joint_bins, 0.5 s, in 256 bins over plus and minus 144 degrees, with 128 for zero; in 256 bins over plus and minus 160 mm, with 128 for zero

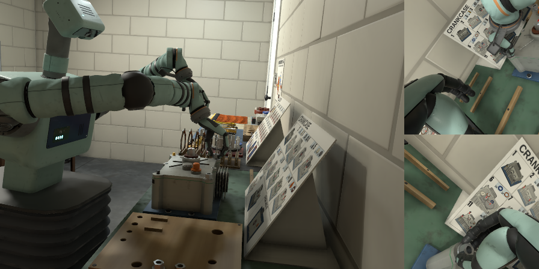R joints 115 3 -80 67 97 -104 126, 497 195 981, 1 0 -100, 100 -6 1, 14, tips 13 25 103, 18 51 105, 3 52 106. L joints -32 93 71 129 125 -90 54, 364 362 1093, 1 0 -100, -98 19 -1, 66, tips 13 0 105, 20 -79 106, 5 -78 105. Torso joints 202. Camera 741 -872 1241, -26 95 -18, 96 28 6

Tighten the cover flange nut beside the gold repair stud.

116 137 139 135 123 153 63 91 128 123 129 127 137 128 128 134 128 128 128 128 128 128 128 128 210 128 128 128 128 128 128 128 128 128 128
